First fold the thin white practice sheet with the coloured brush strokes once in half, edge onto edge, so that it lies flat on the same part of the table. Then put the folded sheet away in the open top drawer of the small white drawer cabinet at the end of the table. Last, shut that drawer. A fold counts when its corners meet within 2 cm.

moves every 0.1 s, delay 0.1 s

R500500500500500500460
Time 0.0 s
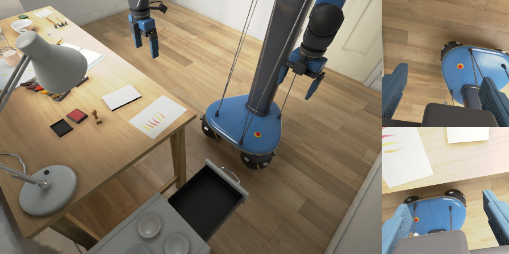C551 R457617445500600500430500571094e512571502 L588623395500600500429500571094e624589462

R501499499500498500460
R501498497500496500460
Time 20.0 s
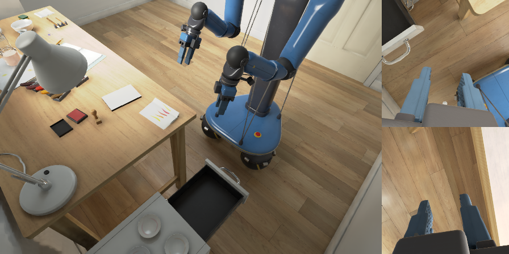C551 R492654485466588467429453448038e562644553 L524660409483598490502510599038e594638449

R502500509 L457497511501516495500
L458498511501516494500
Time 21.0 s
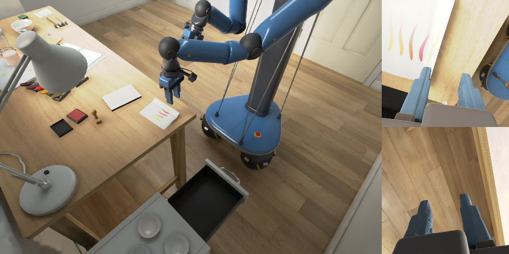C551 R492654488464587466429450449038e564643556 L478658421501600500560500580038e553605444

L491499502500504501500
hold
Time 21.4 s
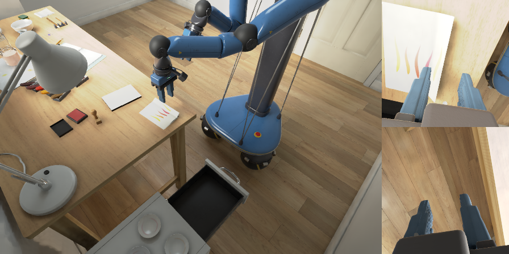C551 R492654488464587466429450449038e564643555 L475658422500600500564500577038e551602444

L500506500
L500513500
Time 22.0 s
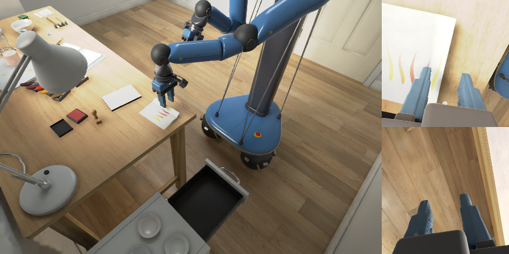C551 R492654488464587466429450449038e564643555 L475668422500600500564500577038e551602444

L500509500
L500505500
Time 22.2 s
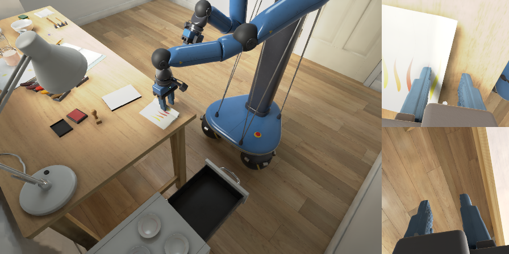C551 R492654488464587466429450449038e564643555 L475671422500600500564500577038e551601444

L500502500
hold
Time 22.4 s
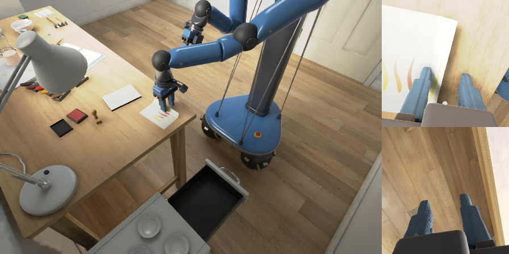C551 R492654488464587466429450449038e564643555 L475671422500600500564500577037e551601444

hold
L500501501500500500463
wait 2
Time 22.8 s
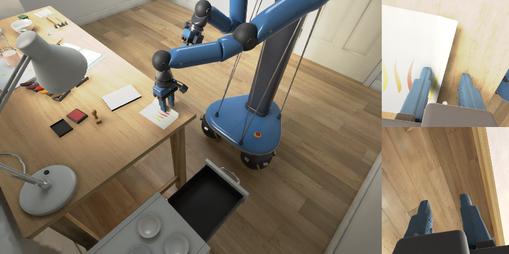C551 R492654488464587466429450449038e564643555 L475671422500600500564500577038e551602444

hold
R500500500
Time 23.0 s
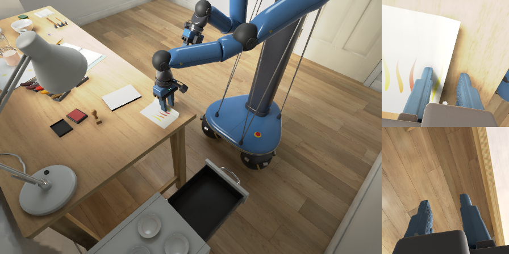C551 R492654488464587466429450449038e564643555 L475671422500600500564500577019e551602444

L501501500
hold
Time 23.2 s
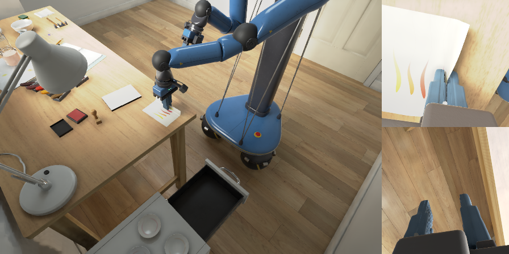C551 R492654488464587466429450449038e564643556 L475671422500600500564500577002e551602444

hold
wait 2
L501493499498500501500
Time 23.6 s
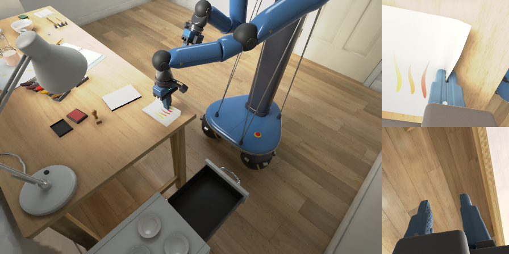C551 R492654488464587466429450449038e564643556 L475671422500600500564500577002e551602444

L501484498496500504500
L502474494492501507500
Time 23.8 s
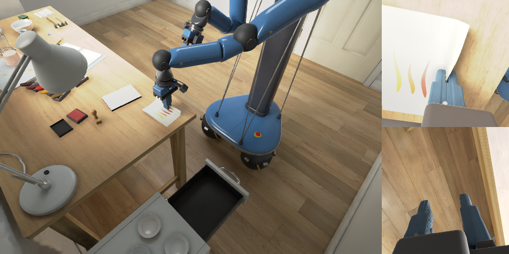C551 R492654488464587466429451449038e564643556 L475669421498600498564503577002e554606445

L504467489489500509500
L507467483488500510500
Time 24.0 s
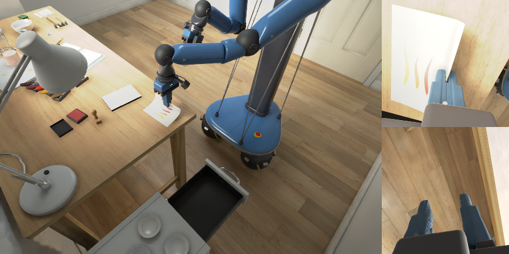C551 R492654488464587466429450449038e564643555 L475663420492599491564512576002e558612447

L511472475489500509500
L514483465491500506500
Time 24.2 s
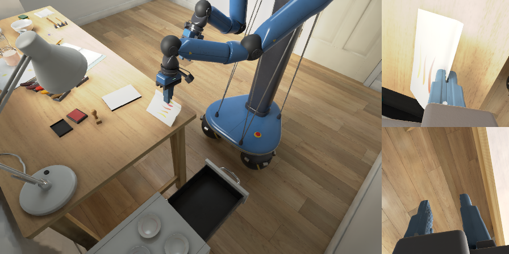C551 R492654488464587466429450449038e564643555 L477656416484597482562524574002e563617447

L517493458494501504500
L519500453497502503500
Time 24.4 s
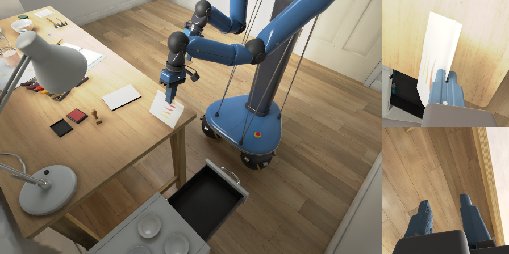C551 R492654488464587466429450449038e564643555 L481653407480595476561531573002e566620444

L520503451498502502500
L521504451498501502500
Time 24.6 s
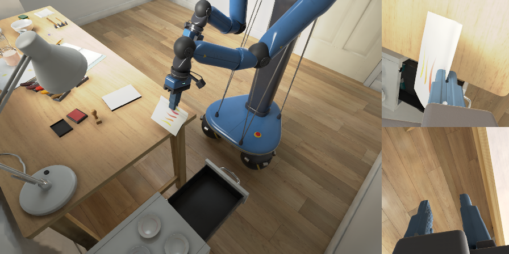C551 R492654488464587466429450449038e564643555 L485653397478594475562533571002e569621440

L521504451498501502500
L521505451498502501500
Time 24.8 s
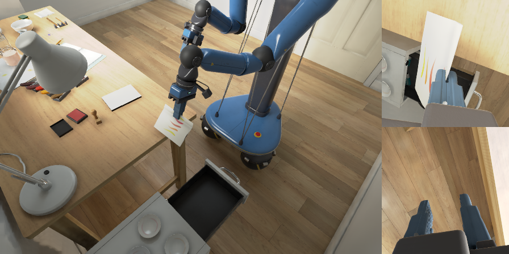C551 R492654488464587466429450449038e564643555 L490654386476594474562535570002e572622436

L521505451498502501500
L521503451498501502500
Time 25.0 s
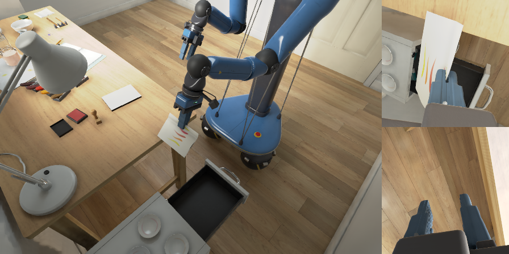C551 R492654488464587466429450449038e564643556 L495655375475593473563536569002e575621431

L521502451498501502500
L521500452498501501500
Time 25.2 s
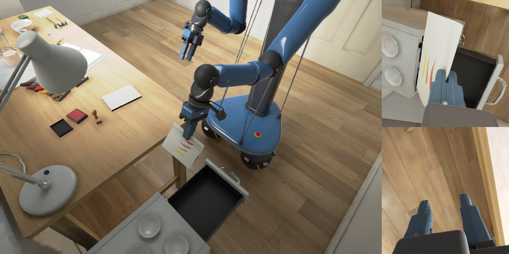C551 R492654488464587466429450449038e564643556 L500656364474593473563538568002e577620426

L521500452498501501500
L520500453498502502500
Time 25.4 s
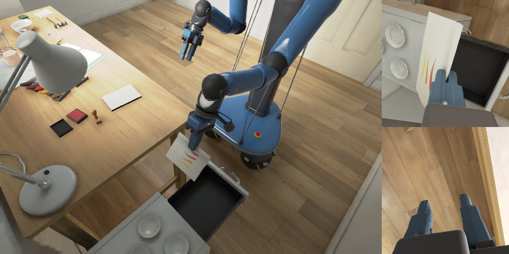C551 R492654488464587466429450449038e564643556 L504656353473592472563539567002e578618421

L519499456
L515499466498501501500
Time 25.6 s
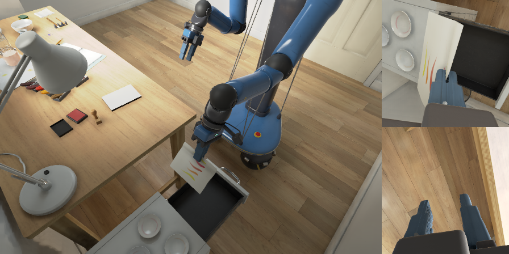C551 R492654488464587466429450449038e564643556 L509657342471591471564541565002e580615415

L510499478
L504499490
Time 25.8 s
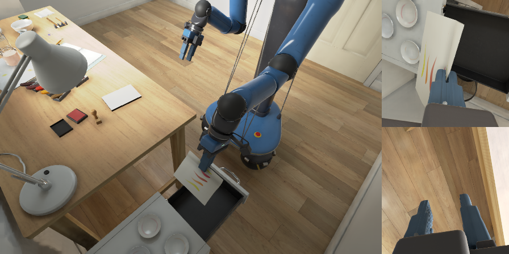C551 R492654488464587466429450449038e564643556 L512657335471591470564542564002e581613413

L501499497
hold
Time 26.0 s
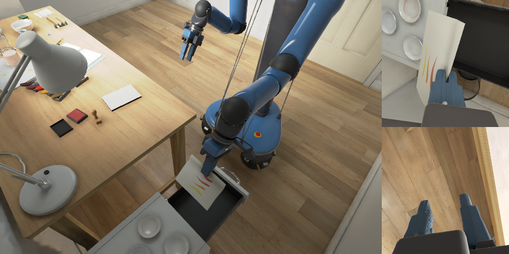C551 R492654488464587466429450449038e564643556 L513656334470591470564542564002e581613412

hold
L500500500
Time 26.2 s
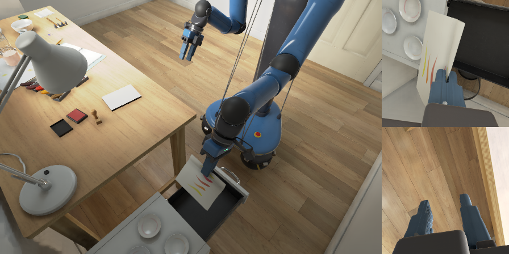C551 R492654488464587466429450449038e564643556 L513656334471591470564542564002e581613412

R500503500 L500503500
R500507500e500507500 L500507501e500508500
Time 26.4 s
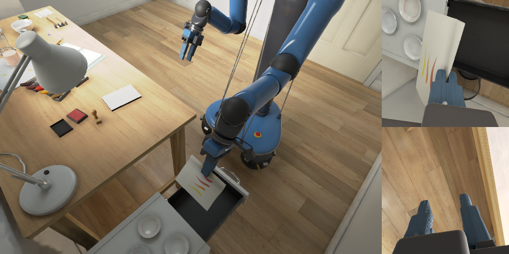C551 R492655488464587466429450449038e564643556 L513657334471591470564542564002e581613412

R500512500e499515500 L500512501e500515500
R500517500e499519500 L500517500e500519500
